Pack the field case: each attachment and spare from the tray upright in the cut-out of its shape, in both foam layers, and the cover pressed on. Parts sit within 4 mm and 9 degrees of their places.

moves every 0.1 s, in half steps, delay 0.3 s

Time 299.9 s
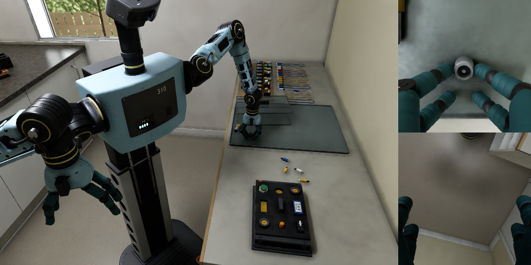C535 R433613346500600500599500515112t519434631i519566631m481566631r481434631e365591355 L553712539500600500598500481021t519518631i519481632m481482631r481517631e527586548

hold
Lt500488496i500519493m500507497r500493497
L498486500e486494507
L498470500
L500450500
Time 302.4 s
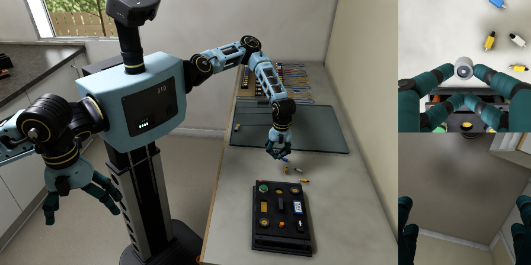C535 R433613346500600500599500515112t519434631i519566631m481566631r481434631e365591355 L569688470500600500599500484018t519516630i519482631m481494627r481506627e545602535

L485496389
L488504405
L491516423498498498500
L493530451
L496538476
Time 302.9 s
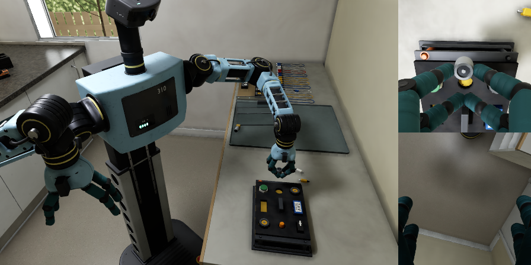C535 R433613346500600500599500515112t519434631i519566631m481566631r481434631e365591355 L566687445499600500599501485018t519516630i519482631m481494627r481506627e553618516

L498536494
L500528498
hold
hold
hold
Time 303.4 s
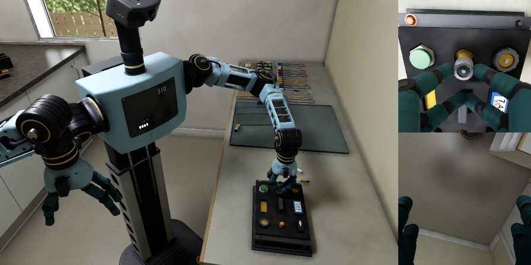C535 R433613346500600500599500515112t519434631i519566631m481566631r481434631e365591356 L565693431500600500599500486018t519516630i519482631m481494627r481506627e555624506

hold
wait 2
L500500504
hold
Lt500489496i500520492
L498498502
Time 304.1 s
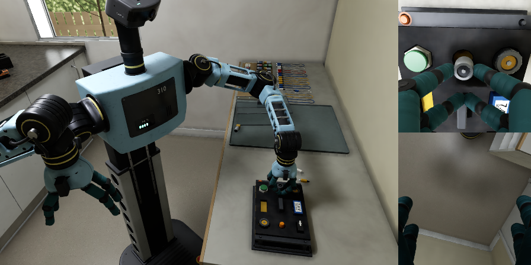C535 R433613346500600500599500515112t519434631i519566631m481566631r481434631e365591355 L565695431500600500599500486018t519516630i519482631m481494627r481506627e555625506

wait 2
L498502504
L498506504
L496510504500500498500
L498512504
L498512502
L498512502
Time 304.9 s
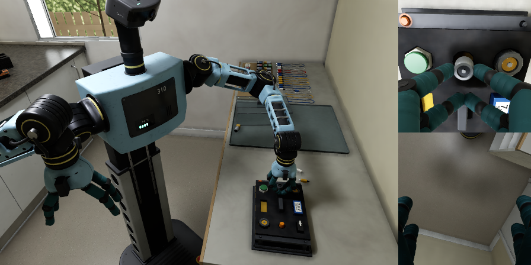C535 R433613346500600500599500515112t519434631i519566631m481566631r481434631e365591355 L565696432500600500599500486018t519516630i519482631m481494627r481506627e555625506

L498510502
L498508502
hold
hold
hold
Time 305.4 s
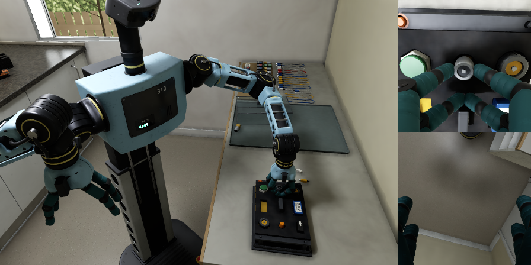C535 R433613346500600500599500515112t519434631i519566631m481566631r481434631e365591355 L565699432501600500599499486018t519516630i519482631m481494627r481506627e554626506

Lt500492497i500515494m500504498r500496498
Lt500497499i500505498m500501499r500499499
Lt500501500i500499500m500499500r500501500
Lt500503500i500497500m500497500r500503500
Lt500504500i500496500m500496500r500504500
hold
Lt500501500i500499500m500494501r500506501
Lt500501501m500492503r500508503
Lt500501500i500501500m500492503r500509503
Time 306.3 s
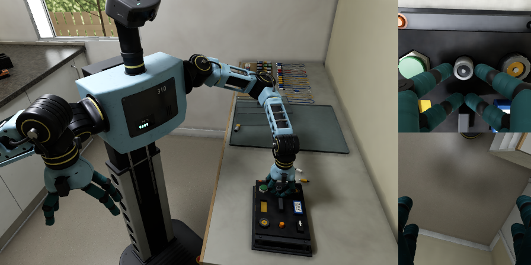C535 R433613346500600500599500515112t519434631i519566631m481566631r481434631e365591355 L565699432501600500599499486024t519519631i519479631m481491627r481508627e554626506

Lt500501500m500493503r500507503
Lm500495502r500505502
Lr500503501
Lr500502501
hold
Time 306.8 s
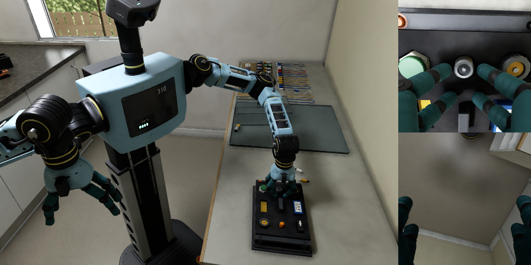C535 R433613346500600500599500515112t519434631i519566631m481566631r481434631e365591355 L565699432501600500599499486027t519521631i519478631m481482630r481518630e554626506

L500498502m500499500
L500486502r500501500
L500470502
L499452508
L501442518500502500500
L509446547
L515462577502504500500
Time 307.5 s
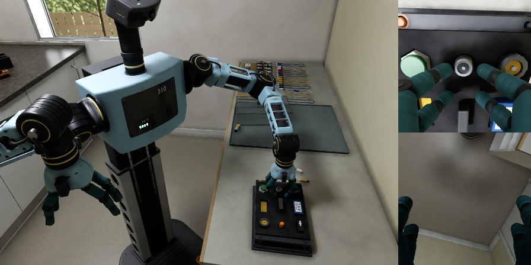C535 R433613346500600500599500515112t519434631i519566631m481566631r481434631e365591355 L565697432501600500599499486027t519521631i519478631m481479631r481521631e554625506

L521480604502506502500
L522492618500508502500
L522498622500508502500
L522500622500506500500
L524502622502506500500
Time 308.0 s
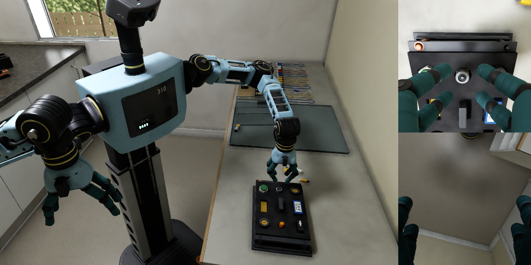C535 R433613346500600500599500515112t519434631i519566631m481566631r481434631e365591355 L567688443502600500599498483027t519521631i519478631m481479631r481522631e553617517

L524504624502506502500
L520504626502508502500
L514502625502508500500
L506502625502508500500
L500500624500506500500e449440537
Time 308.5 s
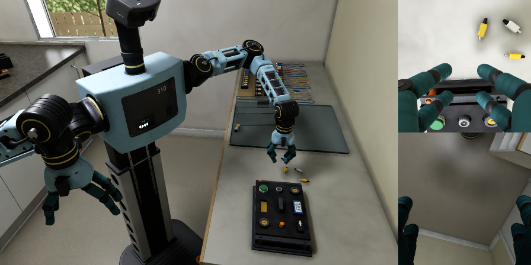C535 R433613346500600500599500515112t519434631i519566631m481566631r481434631e365591355 L572688470501600500598499478027t519521631i519478631m481479631r481522631e545603535

L492500624500506500500
L482498623500508500500
L472500620502508500500
L462500618502508500500
L450502613502508500500e441456518
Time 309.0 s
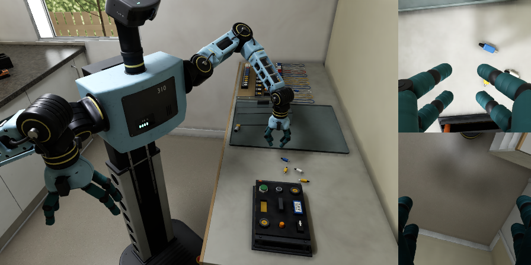C535 R433613346500600500599500515112t519434631i519566631m481566631r481434631e365591355 L574689494500600500596500473027t519521631i519478631m481479631r481522631e534588544

L441502610500508500500
L435502608500508500500
L433502606500506500500
L431502604502506500500
L431502604502506502500e439482512
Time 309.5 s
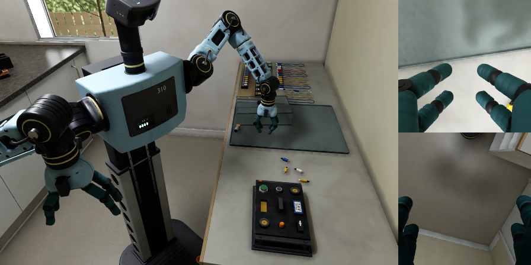C535 R433613346500600500599500515112t519434631i519566631m481566631r481434631e365591355 L565689523501600500594499466027t519521631i519478631m481479631r481522631e521577548

L429500604502508502500
L429502602500508502500
L432510594500508500500e453498509
L441522580500506500500e480502505
L460540556e518512503
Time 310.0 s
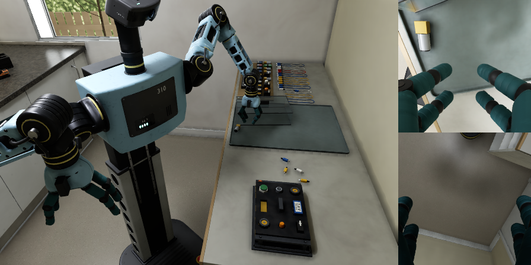C535 R433613346500600500599500515112t519434631i519566631m481566631r481434631e365591355 L552690543501600500593499462027t519521631i519478631m481479631r481522631e508572551

L480556531
L493560510
L500554500
L500538500
L500526500
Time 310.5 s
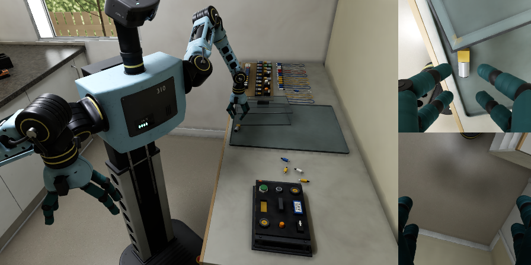C535 R433613346500600500599500515112t519434631i519566631m481566631r481434631e365591355 L539695561501600499591499458027t519521631i519478631m481479631r481522631e504574553

hold
hold
L498500500
hold
hold
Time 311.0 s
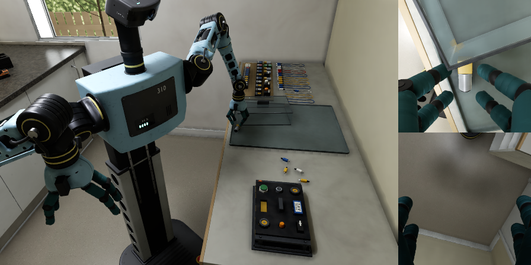C535 R433613346500600500599500515112t519434631i519566631m481566631r481434631e365591355 L539704561500600500591500458027t519521631i519478631m481479631r481522631e510579554

hold
hold
L500500498
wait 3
L500506500
L500514498500498500500
L500520498
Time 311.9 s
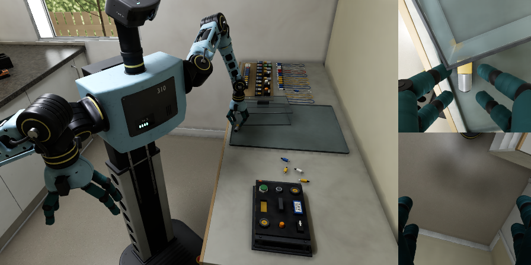C535 R433613346500600500599500515112t519434631i519566631m481566631r481434631e365591355 L539705561500600500591500458027t519521631i519478631m481479631r481522631e510579554

L500524496
L500522498502498500500
L500520500
L498516500
L498512500500500500500
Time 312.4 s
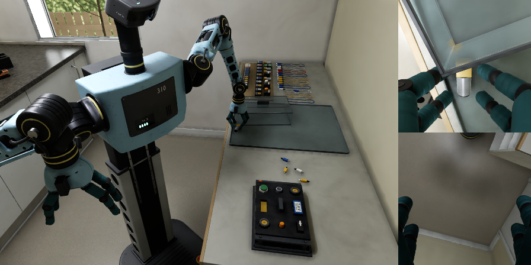C535 R433613346500600500599500515112t519434631i519566631m481566631r481434631e365591355 L539708561500600500591500459027t519521631i519478631m481479631r481522631e513582554

hold
hold
hold
L500500500t500496500i500505500m500505500r500495500
hold
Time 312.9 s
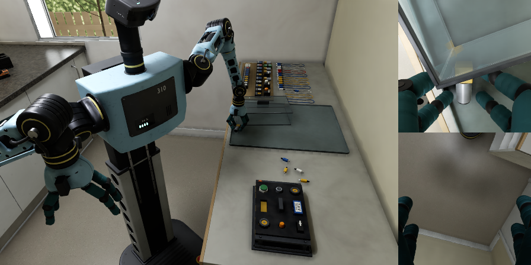C535 R433613346500600500599500515112t519434631i519566631m481566631r481434631e365591355 L539711561500600500591500459027t519521631i519478631m481479631r481522631e516584553

Lt500496500i500505500m500505500
Lt500496500i500505500m500505500r500495500
Lt500496500i500505500m500505500r500495500
Lt500499500i500502500m500502500r500499500
Lt500495498i500510496m500509496r500492497
Lt500489495i500519491m500517492r500484492
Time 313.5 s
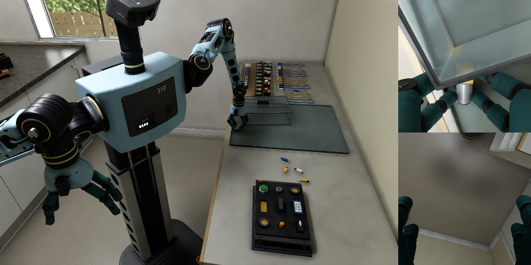C535 R433613346500600500599500515112t519434631i519566631m481566631r481434631e365591355 L539711561500600500591500459018t519517631i519483631m481484631r481516631e516584553

Lt500485493i500523488m500522489r500479489
Lt500486494i500522489m500519491r500481491
hold
Lm500517492r500484493
hold
hold
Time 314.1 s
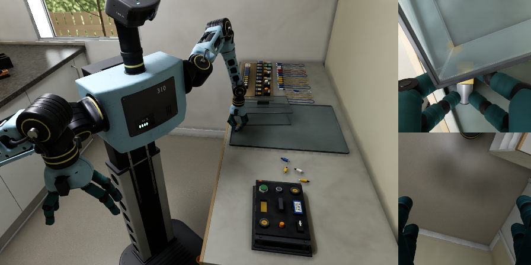C535 R433613346500600500599500515112t519434631i519566631m481566631r481434631e365591355 L539711561500600500591500459014t519515630i519485631m481488630r481512629e516584553

L500498500
L500494500
L500490500
L500486502i500522489m500515493r500486494
L498484502t500486494m500511495r500489496
L498484500i500523489m500508497r500492497
Lt500487494i500522489m500511494r500489494
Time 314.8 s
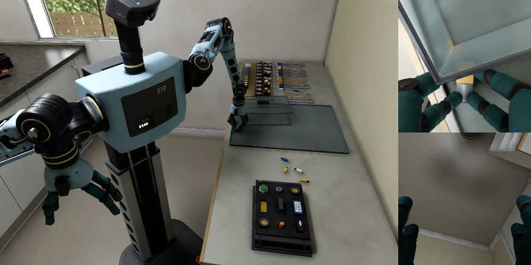C535 R433613346500600500599500515112t519434631i519566631m481566631r481434631e365591355 L540710560500600500591500459014t519515630i519485631m481491628r481509628e515583553

L500492500
hold
hold
hold
hold
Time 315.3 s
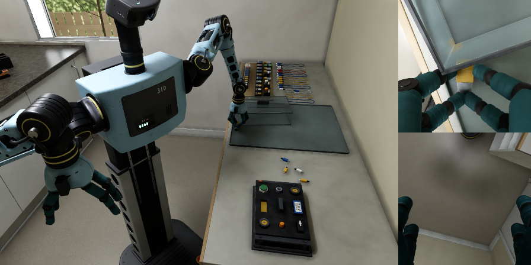C535 R433613346500600500599500515112t519434631i519566631m481566631r481434631e365591355 L539708560500600500591500459014t519515630i519485631m481494627r481506628e514581553

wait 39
L498492500
L496484500
L498470498
L498460494e472472498
L500446494
L503436488
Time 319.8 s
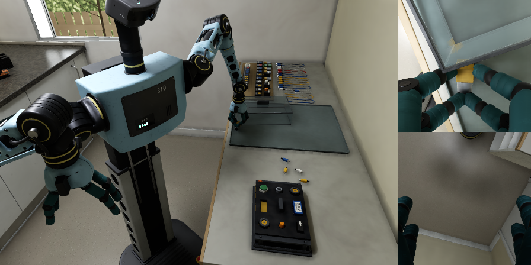C535 R433613346500600500599500515112t519434631i519566631m481566631r481434631e365591355 L539706561500600501591500459014t519515630i519485631m481495627r481506627e513580553

L512432471498498500500
L525436452496496502500
L541456429494496502500
L554476413494494502500
L560492404492494501500e547502487
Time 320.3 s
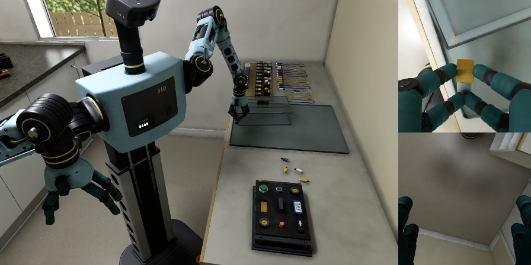C535 R433613346500600500599500515112t519434631i519566631m481566631r481434631e365591355 L540695558500600501591500460014t519515630i519485631m481495627r481506627e507571551

L560498404492494501500
L561496402492494499500
L559492402494494500500
L555490399494494500500t500488496e543518489
L549494399494494502500
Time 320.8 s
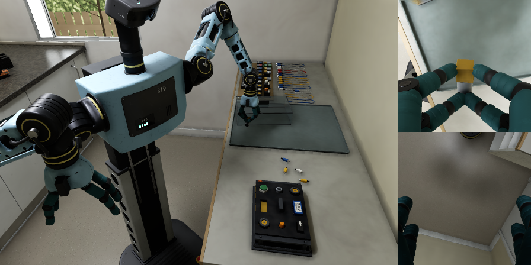C535 R433613346500600500599500515112t519434631i519566631m481566631r481434631e365591355 L550689542499600497593500463014t519515630i519485631m481495627r481506627e514568547

L541496396492494501500
L533498396492492501500
L525496391492492499500
L517496389494494500500
L505494386494494500500
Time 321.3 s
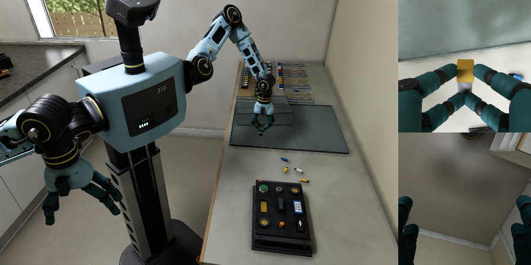C535 R433613346500600500599500515112t519434631i519566631m481566631r481434631e365591355 L563688518498600492595499468014t519516630i519486631m481495627r481506627e524572544

L499494386494494502500
L492496385492494501500
L487498387
L479500386494496500500
L475500388494494500500
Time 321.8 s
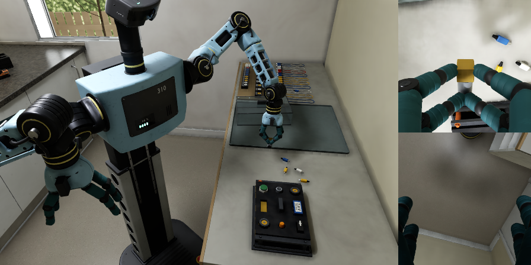C535 R433613346500600500599500515112t519434631i519566631m481566631r481434631e365591355 L567687496498599488596499472014t519516630i519486630m481495627r481506627e533579541

L469500388492494501500
L465498389494494502500
L463498389494496502500
L461496389494496500500
L461496391494496502500
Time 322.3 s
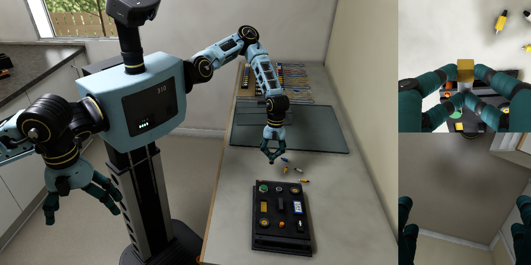C535 R433613346500600500599500515112t519434631i519566631m481566631r481434631e365591355 L564687470497599485597499476014t519516630i519486630m481495627r481506627e542593538

L461496395494496502500
L465498399494496502500e521584431
L466498406496496500500
L470500414496496500500
L471504424496496500500
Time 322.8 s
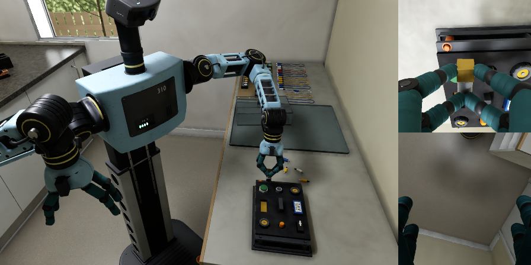C535 R433613346500600500599500515112t519434631i519566631m481566631r481434631e365591355 L555687444496598480598500480014t519516630i519486630m481495627r481506627e548614528

L474512436
L479518449496498500500
L486526467
L493530484
L498528498
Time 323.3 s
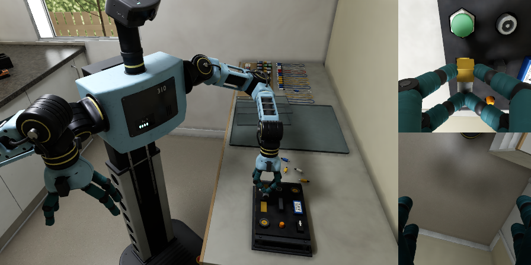C535 R433613346500600500599500515112t519434631i519566631m481566631r481434631e365591355 L550687426496598478598500483014t519516630i519486630m481495627r481506627e551629513

L498520502
hold
hold
L500500502
Lt500486495
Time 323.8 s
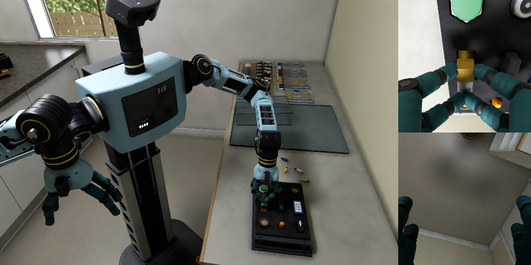C535 R433613346500600500599500515112t519434631i519566631m481566631r481434631e365591356 L548694420496597477599500483014t519516630i519486630m481495627r481506627e550633509

hold
hold
hold
L500498504
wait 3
L498502502500498502500
L500508504
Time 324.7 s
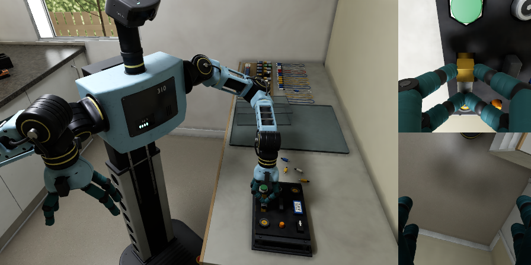C535 R433613346500600500599500515112t519434631i519566631m481566631r481434631e365591356 L548694420497597477599499483014t519516630i519486630m481495627r481506627e550633509

L500512504498498502500
L502514502498498500500
L500512502
L500510502
L498508502
L498508502
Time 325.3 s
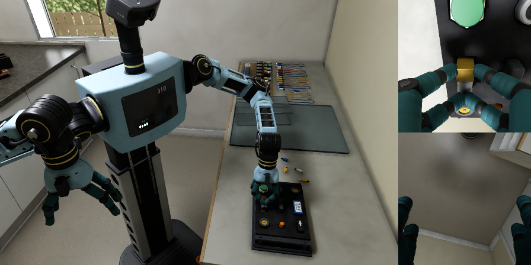C535 R433613346500600500599500515112t519434631i519566631m481566631r481434631e365591356 L548696420496597476599500485014t519516630i519486630m481495627r481506627e549633510

hold
hold
hold
Lt500490496i501516493m500508496r500492496
Lt500496499i500506498m500503499r500497499
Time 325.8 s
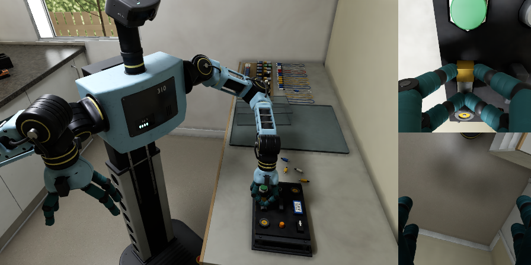C535 R433613346500600500599500515112t519434631i519566631m481566631r481434631e365591356 L548698420496597476599500485014t519516630i519486630m481495627r481506627e549634510

Lt500501500i500499500m500499500r500501500
Lt500503500i500497500m500497500r500503500
Lt500505500i500496500m500496500r500504500
hold
Lt500502500i500497500m500494501r500506501
Lm500492502r500508502
Li500498500m500491503r500509503
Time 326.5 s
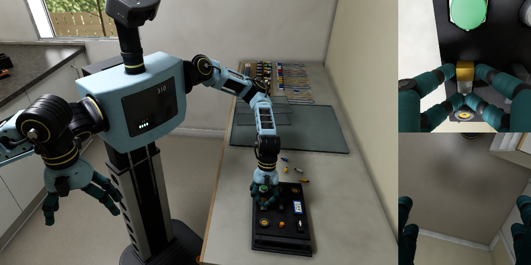C535 R433613346500600500599500515112t519434631i519566631m481566631r481434631e365591356 L548698420496597476599500485020t519519631i519483631m481492627r481509627e549634510

Lm500492502
Lm500494502r500505502
Lr500503501
hold
hold
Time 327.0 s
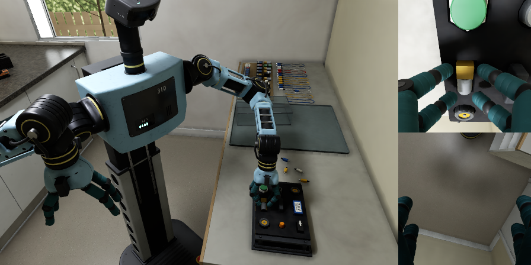C535 R433613346500600500599500515112t519434631i519566631m481566631r481434631e365591356 L548698420496597476599500485026t519521631i519480631m481484629r481517630e549634510

L500486502r500501500
L500472502m500499500
L501452508500498500500
L505440518500496502500
L519446545502488502500
L531462574506480504500
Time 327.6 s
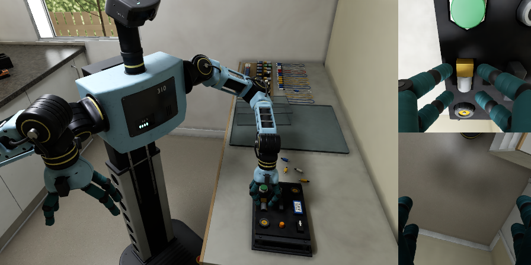C535 R433613346500600500599500515112t519434631i519566631m481566631r481434631e365591356 L548696421496597476599500485026t519521631i519479631m481479631r481521631e549634510

L541478601508472507500
L547488613507468509500
L550494620508468507500
L550496622508468507500
L550496622508468507500
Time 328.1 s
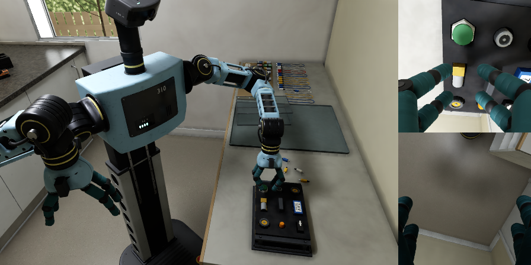C535 R433613346500600500599500515112t519434631i519566631m481566631r481434631e365591356 L552687431497597478600502496026t519521631i519479631m481478631r481521631e550624520

L550494622508466507500
L550494622508466505500
L548492621508466505500e464416530
L546490621508466505500
L542490621508466505500
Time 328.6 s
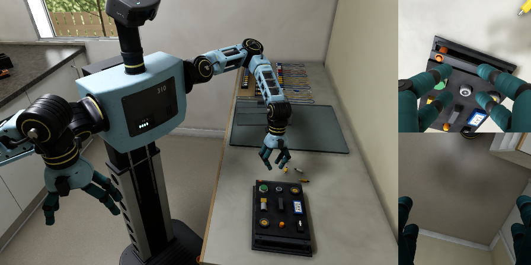C535 R433613346500600500599500515112t519434631i519566631m481566631r481434631e365591355 L563686458497598482598507521026t519521631i519479631m481478631r481521631e545601535

L538490623508466503500
L534490624508466503500
L530492626508466503500
L528496626508466505500
L524498628508466505500
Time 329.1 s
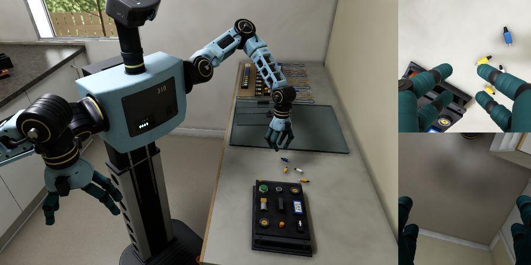C535 R433613346500600500599500515112t519434631i519566631m481566631r481434631e365591355 L573684484498599486589508546026t519521631i519479631m481478631r481521631e537584540

L520496630508466503500
L513496631506466502500
L509496633506464500500
L503498631506464500500
L500498628508464501500
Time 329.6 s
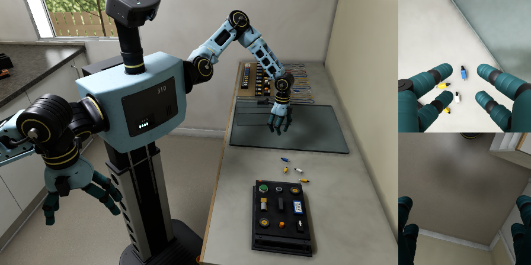C535 R433613346500600500599500515112t519434631i519566631m481566631r481434631e365591355 L580683512498599490573508567026t519521631i519479631m481478631r481521631e530576542

L498496624506466502500e483506515
L494496626506466502500
L494496624506466500500
L494498626506466500500
L492496626506466500500
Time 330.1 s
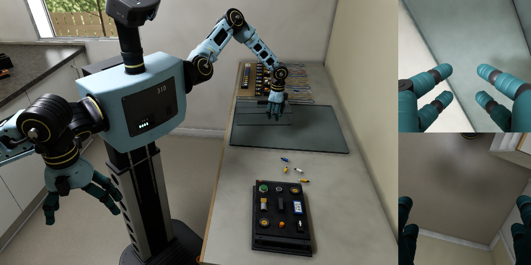C535 R433613346500600500599500515112t519434631i519566631m481566631r481434631e365591355 L581683541499600494553506585026t519521631i519479631m481478631r481521631e526575545

L490496628506466500500
L490496622506466500500
L491496614506468500500
L493498600506472498500e508544507
L496502588506478498500
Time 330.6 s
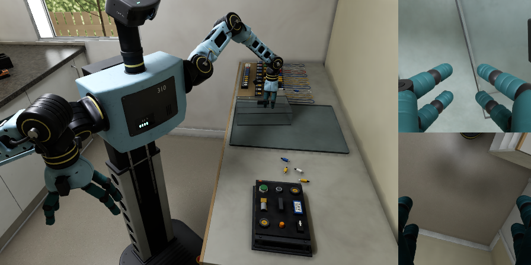C535 R433613346500600500599500515112t519434631i519566631m481566631r481434631e365591355 L579682568499600496529504596026t519521631i519479631m481478631r481521631e524580548

L496514564504484500500
L497522542502490500500
L497526520502494500500
L499522508
L498514502
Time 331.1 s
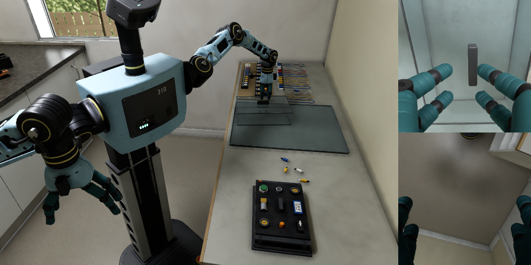C535 R433613346500600500599500515112t519434631i519566631m481566631r481434631e365591355 L578682589500600499510501599026t519521631i519479631m481478631r481521631e526589549

hold
hold
hold
hold
hold
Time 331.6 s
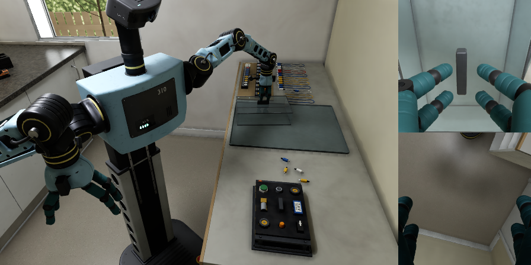C535 R433613346500600500599500515112t519434631i519566631m481566631r481434631e365591355 L578687593500600500506500600026t519521631i519479631m481478631r481521631e529594549

L498498498
hold
hold
L496500498
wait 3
L496504500
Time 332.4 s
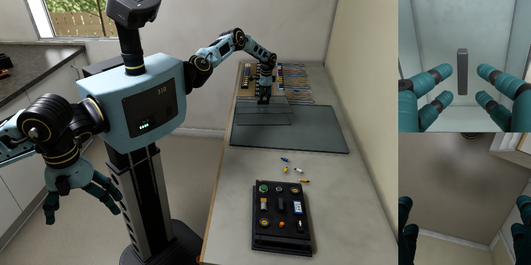C535 R433613346500600500599500515112t519434631i519566631m481566631r481434631e365591355 L578687592500600500506500600026t519521631i519479631m481478631r481521631e529594549

L494510498500498498500
L492516497
L494520498
L496522498
L498520498
L498516500
